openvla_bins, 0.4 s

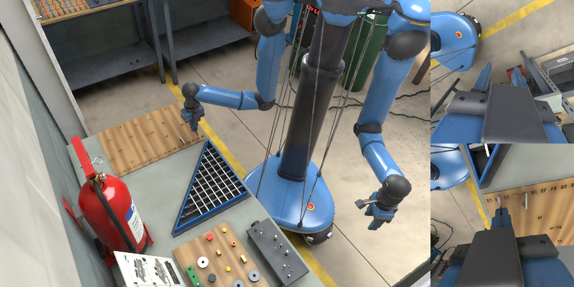R -99 -74 1488, 1 65 76, -86 39 -32, 3. L 571 281 1166, 1 65 76, -10 76 -65, 46. Base. Camera 1154, -2 -65 -76

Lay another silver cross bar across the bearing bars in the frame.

128 190 72 133 127 129 0 128 128 128 128 128 128 126 128 128 128
